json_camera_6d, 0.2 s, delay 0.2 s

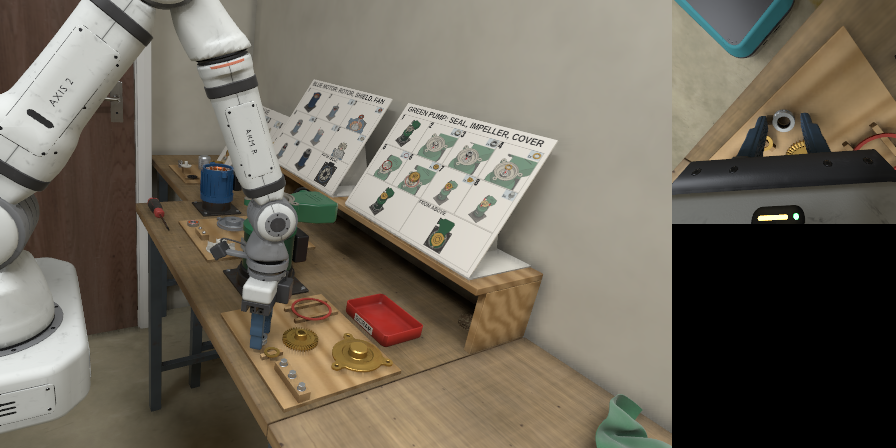R -134 195 823, -14 93 34, 13 -32 94, 42. Camera 1292, 14 -93 -35
{"arm": {"position": [-0.134, 0.195, 0.823], "rotation": [-0.982, -0.173, 0.078, 0.132, -0.323, 0.937], "gripper": 0.042}}

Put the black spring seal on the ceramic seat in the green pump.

{"arm": {"position": [-0.135, 0.195, 0.823], "rotation": [-0.981, -0.175, 0.083, 0.136, -0.322, 0.937], "gripper": 0.021}}
